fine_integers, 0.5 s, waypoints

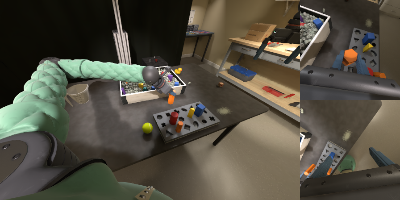R 834 -303 400, 0 0 -100, 0 -100 0, 110. L 643 112 198, 51 -49 -70, -69 -73 0, 34. Base. Head 24 42. Camera 138 35 586, 67 30 -68, 41 -91 0
83424,-30297,39961,31402,-1,-32,11000,64310,11157,19822,24741,-9840,10288,3397,0,0,0,4230,7362

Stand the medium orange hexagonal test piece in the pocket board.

83454,-30454,39879,31410,0,-40,11000,59801,1498,15875,24658,-9966,10246,1094,-1,8,1,4222,7356
